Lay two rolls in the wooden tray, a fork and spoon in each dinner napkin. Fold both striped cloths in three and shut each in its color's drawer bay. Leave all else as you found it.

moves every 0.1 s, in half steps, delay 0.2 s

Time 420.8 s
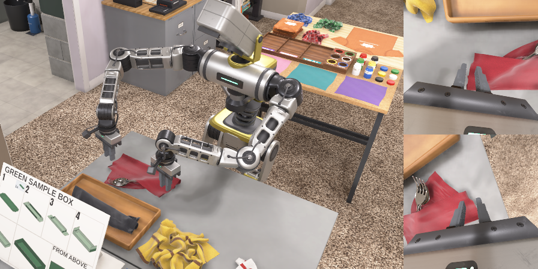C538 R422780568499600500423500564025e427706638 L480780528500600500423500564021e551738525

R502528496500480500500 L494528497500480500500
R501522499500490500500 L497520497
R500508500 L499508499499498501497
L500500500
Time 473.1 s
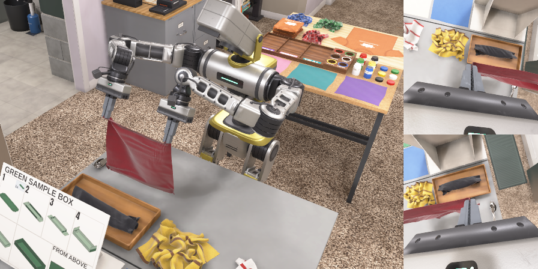C538 R428716544474587458414500551002e427689635 L483716512475587457414501552003e561686507

R512540524 L515540522
R515536527 L516538526
R515536527501500499500 L518538525
R515536527504502499500 L519538526503500497500e503516497
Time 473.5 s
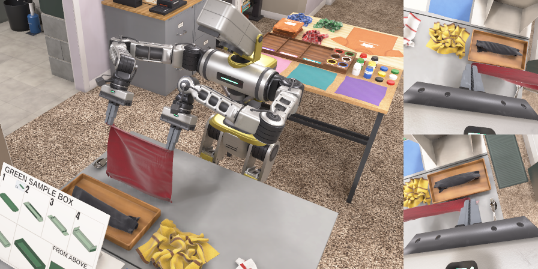C538 R430725549474587457414500551002e427693641 L486725516475587457414501552003e562691505

R516538526506500497500 L518538527506500497500e501514499
R516536529507500496500 L516536529507500496500e501512499
R516536529507500496500 L518536530507500496500e501516499
R516536529507500496500 L519536529507498496500
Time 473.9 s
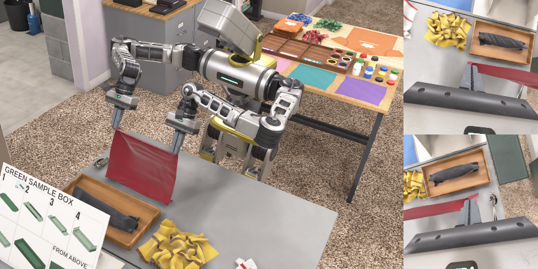C538 R433733555476589461414500551002e427695645 L490733522476588460414500552003e563694505

R516534529509500495500 L518534527507498493500
R518534530509500495500 L518534527507500493500
R518534530507500496500 L518536530509500495500
R518534527507500496500 L518534527507500496500
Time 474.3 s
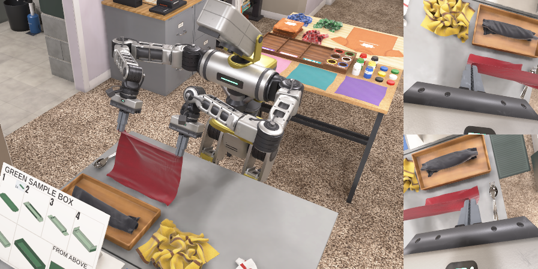C538 R437740561479592466414500551002e427698649 L494741529480591465414501551003e562699505

R516536529507502496500 L518534527507500496500
R516536529507500496500 L516534529507500496500
R518534530507500496500e502500514 L518534530507500496500
R518534530507500496500 L518534530506500495500
